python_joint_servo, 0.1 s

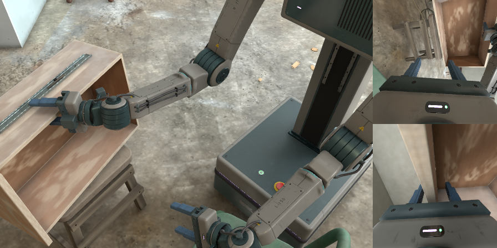R joints 25 4 76 -71 -51 -16, 751 -439 718, 64 -77 -8, -3 8 -100, 54. L joints 22 -8 56 -118 71 -21, 629 -37 510, 18 -91 -38, -20 -42 89, 70. Torso joints 552. Camera 927 294 1413, -46 -47 -75, -72 70 1
right.servo_j([0.430, 0.076, 1.332, -1.240, -0.894, -0.277])
right.gripper.move(0.054)
left.servo_j([0.386, -0.142, 0.979, -2.055, 1.239, -0.369])
left.gripper.move(0.070)
torso.move(0.552)

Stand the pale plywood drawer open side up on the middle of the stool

right.servo_j([0.433, 0.079, 1.327, -1.236, -0.893, -0.277])
right.gripper.move(0.014)
left.servo_j([0.387, -0.142, 0.978, -2.055, 1.239, -0.370])
